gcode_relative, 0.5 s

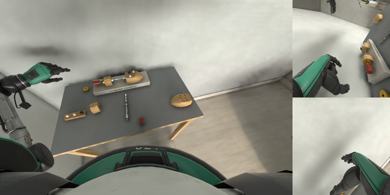R 472 -167 1382, 36 90 -26, 87 -42 -26, 96, tips 15 -12 123, 21 106 124, 4 106 125, -13 107 122, -28 104 102. L 489 442 1004, 72 -21 -66, -28 78 -56, 41, tips 15 -9 124, 16 -85 125, 6 -44 74, -10 -40 66, -21 -39 60. Base. Head 0 54. Camera 88 0 1392, 55 0 -83, 0 -100 0

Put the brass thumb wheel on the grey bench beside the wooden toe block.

T2 G91 G1 X36.6 Y-3.2 Z-94.6 A27.0 B3.2 C-12.9 S40.6
